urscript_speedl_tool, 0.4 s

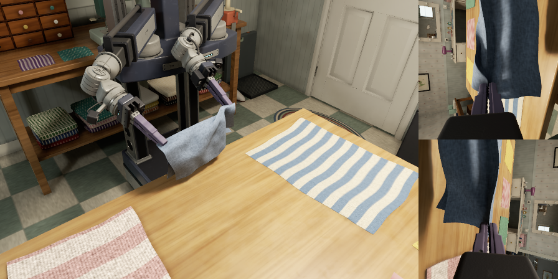R -114 468 620, 74 42 -52, 27 -90 -35, 2. L 55 466 799, 56 42 -71, -37 90 23, 2. Camera 1417, 0 60 80, 100 -1 0

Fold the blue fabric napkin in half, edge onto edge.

speedl(in_tool([0.046, -0.015, -0.080, -0.09, 0.10, -0.05]), a=5) # right
rq_move(255) # right
speedl(in_tool([-0.024, 0.022, -0.116, 0.12, -0.12, -0.03]), a=5) # left
rq_move(238) # left
